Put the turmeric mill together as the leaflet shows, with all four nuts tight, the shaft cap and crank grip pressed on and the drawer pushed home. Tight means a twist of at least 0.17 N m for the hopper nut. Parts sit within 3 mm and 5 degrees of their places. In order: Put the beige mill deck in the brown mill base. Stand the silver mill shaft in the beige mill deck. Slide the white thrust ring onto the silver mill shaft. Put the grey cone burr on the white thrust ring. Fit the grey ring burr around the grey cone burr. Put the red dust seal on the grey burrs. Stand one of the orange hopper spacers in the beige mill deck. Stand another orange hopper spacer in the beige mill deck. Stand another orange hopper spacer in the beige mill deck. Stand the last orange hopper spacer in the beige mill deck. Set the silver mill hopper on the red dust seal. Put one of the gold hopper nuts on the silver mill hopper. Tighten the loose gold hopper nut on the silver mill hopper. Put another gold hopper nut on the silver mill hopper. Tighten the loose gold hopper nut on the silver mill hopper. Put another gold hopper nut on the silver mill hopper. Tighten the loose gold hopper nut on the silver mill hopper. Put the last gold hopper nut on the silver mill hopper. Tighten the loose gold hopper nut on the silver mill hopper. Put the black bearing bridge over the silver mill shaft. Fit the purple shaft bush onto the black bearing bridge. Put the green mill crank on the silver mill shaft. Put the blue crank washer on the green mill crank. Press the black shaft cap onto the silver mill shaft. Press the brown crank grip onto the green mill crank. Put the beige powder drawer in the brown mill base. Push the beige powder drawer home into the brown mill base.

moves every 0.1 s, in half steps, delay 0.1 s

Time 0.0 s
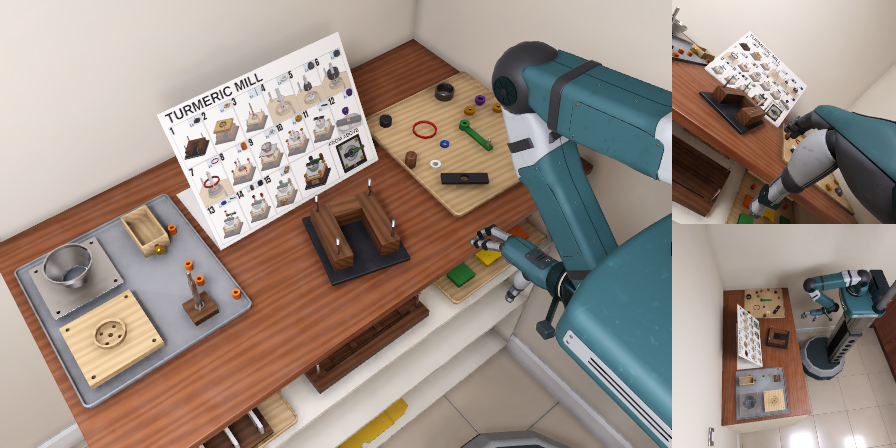C551 R569730411470588536451453574096t515488623i521606624m504606625e564634424

hold
R497496504
R492492511497500499500
R485484523496500497500
R477478534495500494500
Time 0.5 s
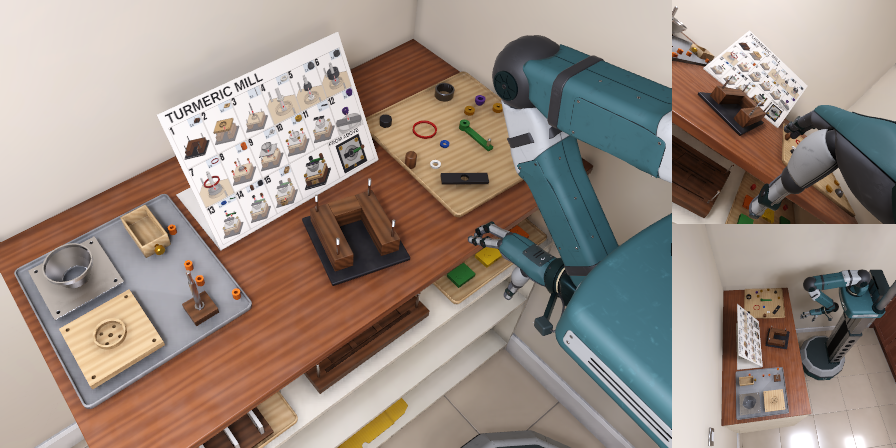C551 R567729414471589535451455574096t515488623i521606624m504606625e564629425

R467470545492500493500
R459460556489500492500
R453458563489500492500
R452464566487500491500
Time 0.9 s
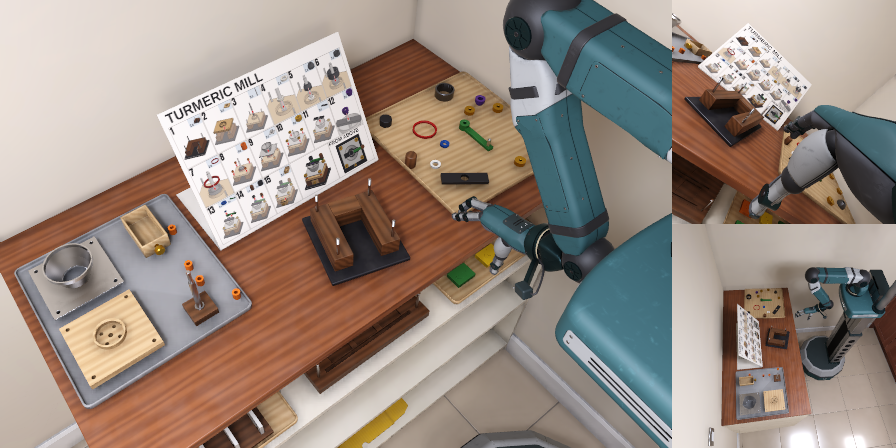C551 R559721425476593529448463577096t515488623i521606624m504606625e564605424

R453470568487502491500
R451474571485502492500
R454480565486502494500
R458484559486504494500
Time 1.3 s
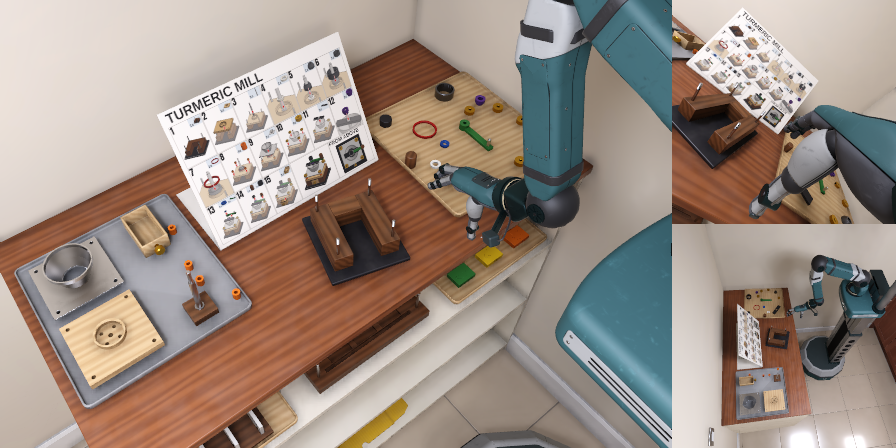C551 R549716439482596519447474581096t515488623i521606624m504606625e568586419

R467488550488504495500
R473492540491502495500
R481494529494502496500
R487496520
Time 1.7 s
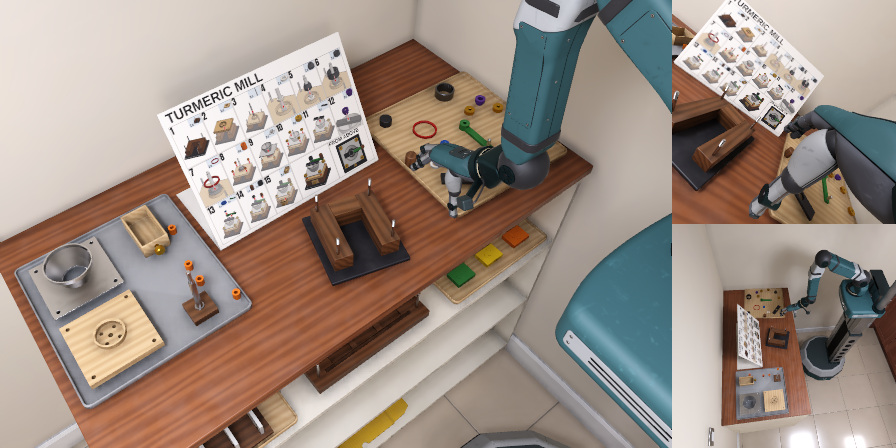C551 R543715447485598512448482584096t515488623i521606624m504606625e570580417

R492496511497500499500
hold
R500500500500500500500
hold
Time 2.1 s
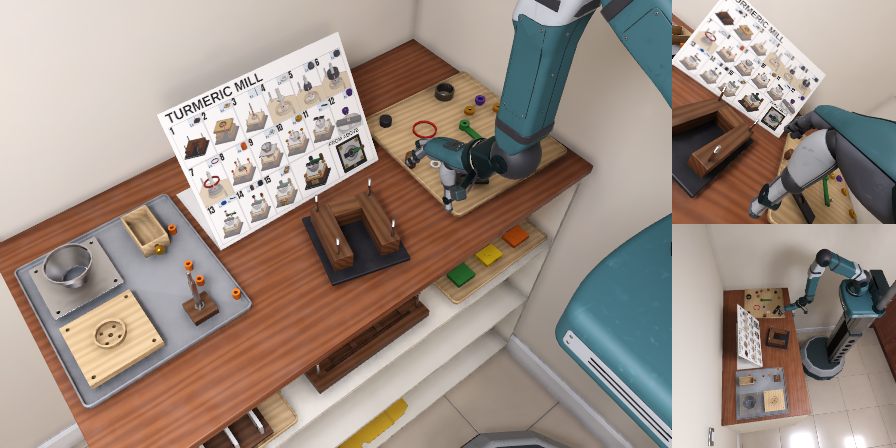C551 R542714449486598511448483584096t515488623i521606624m504606625e570579417

R501500502
R496500506
R491500513501502502500
R485500523499502503500
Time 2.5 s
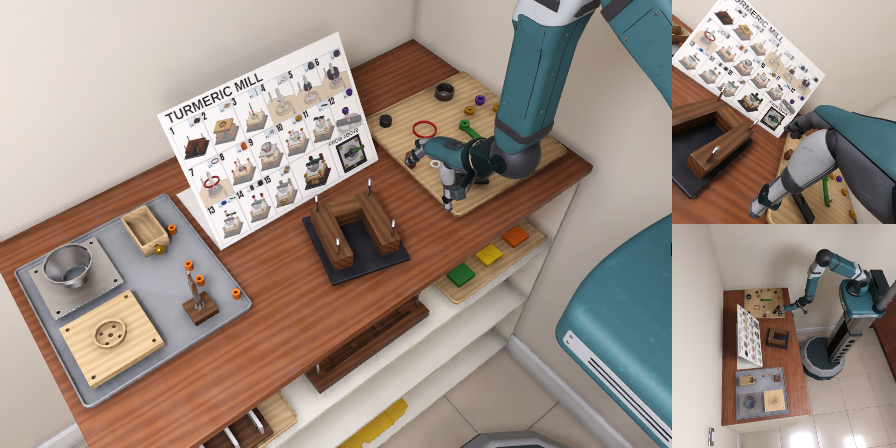C551 R541714450485598511449483584096t515488623i521606624m504606625e570580417

R476498537499504503500
R465498551500504504500
R458498563500504504500
R454498570500504504500
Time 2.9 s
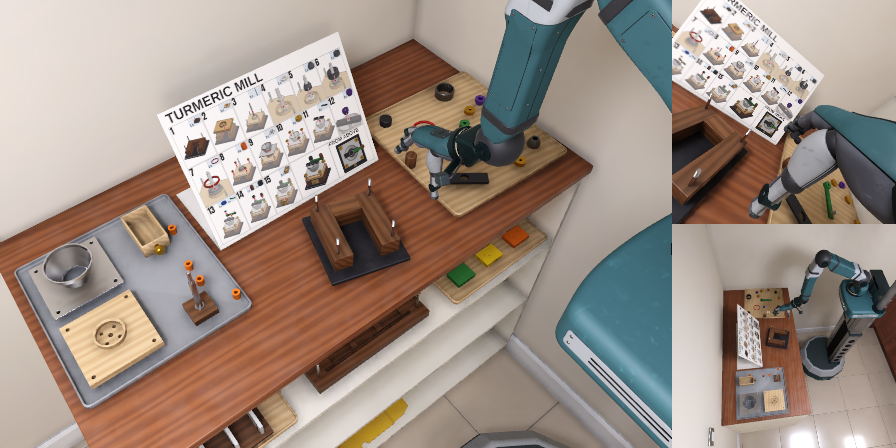C551 R534714460483598511451482586096t515488623i521606624m504606625e570582418

R452498570501504506500
R452498570501504506500
R451498571501504506500
R453498568501504506500
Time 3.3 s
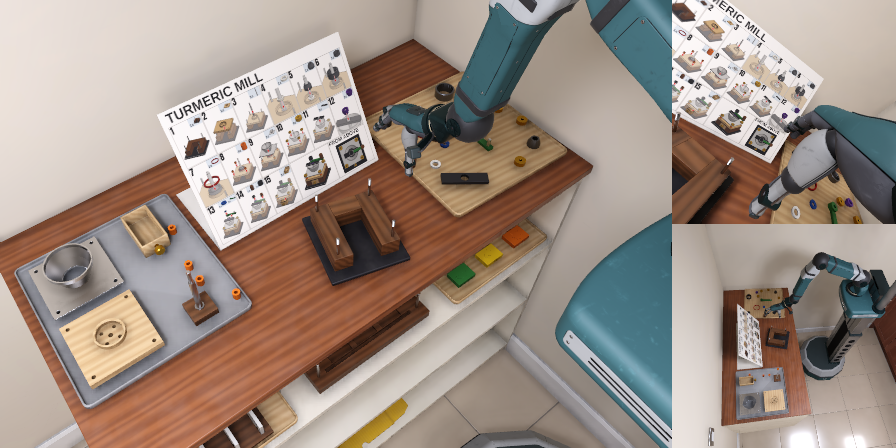C551 R523714475479597511455480587096t515488623i521606624m504606625e568587420

R458500559500504504500
R466498548500502504500
R475498539502502504500
R483498529502502504500
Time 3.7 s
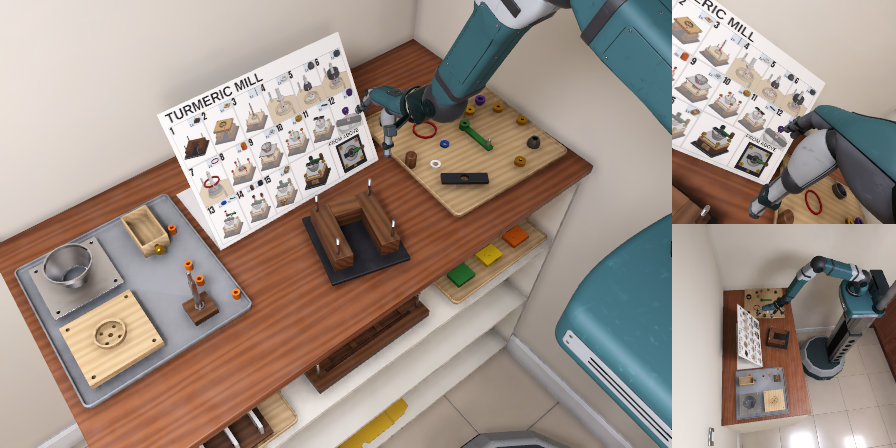C551 R515714486477597512457479588096t515488623i521606624m504606625e567592422

R489498519
R494498510
R497500504
hold
